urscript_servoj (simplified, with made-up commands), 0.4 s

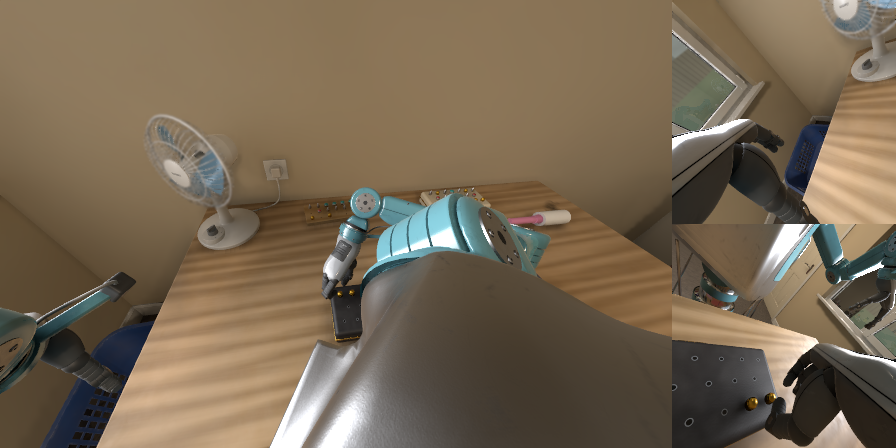R joints -41 42 44 129 97 -82 -72, 233 -363 73, 1 6 -100, 31 95 6, 10, tips 18 29 107, 17 65 108, 6 44 74. L joints 79 2 -66 107 34 -115 78, 471 -43 225, 0 0 -100, -100 0 0, 96, tips 15 12 123, 21 -106 124, 4 -106 125. Torso joints 250. Base. Head -68 42. Camera 123 -77 562, 28 -69 -67, -93 -38 0
right: servoj([-0.7110, 0.7386, 0.7766, 2.2475, 1.6866, -1.4336, -1.2516])
right: rq_move(228)
right: set_thumb([0.018, 0.029, 0.107])
right: set_index([0.017, 0.065, 0.108])
right: set_middle([0.006, 0.044, 0.074])
left: servoj([1.3812, 0.0367, -1.1555, 1.8691, 0.5856, -2.0129, 1.3632])
left: rq_move(0)
left: set_thumb([0.015, 0.012, 0.123])
left: set_index([0.021, -0.106, 0.124])
left: set_middle([0.004, -0.106, 0.125])
set_torso([0.250])
set_base([0.000, 0.000, 0.0000])
set_head([-1.1825, 0.7298])

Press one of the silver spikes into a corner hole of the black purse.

right: servoj([-0.6963, 0.7696, 0.9181, 2.1513, 1.7416, -1.4304, -1.1346])
right: rq_move(227)
right: set_thumb([0.017, 0.029, 0.106])
right: set_middle([0.006, 0.044, 0.073])
set_base([0.000, 0.000, -0.0002])
set_head([-1.1802, 0.7309])
